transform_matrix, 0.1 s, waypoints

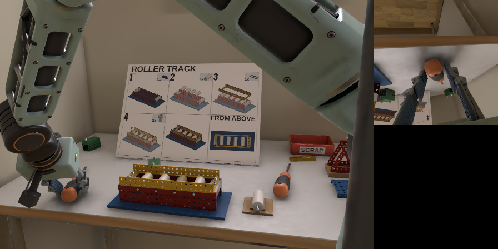R 517 399 27, 70 -8 -71, 11 99 0, 45. Base. Camera -208 274 347, 95 -19 -26, -21 -98 -3
matrix: -0.703 0.109 0.703 0.517 0.074 0.994 -0.080 0.399 -0.708 -0.005 -0.707 0.027; gripper: 0.045
base: 0.000 0.000 0.000

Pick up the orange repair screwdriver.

matrix: -0.703 0.108 0.703 0.517 0.073 0.994 -0.080 0.399 -0.708 -0.005 -0.706 0.026; gripper: 0.029
base: 0.000 0.001 -0.001
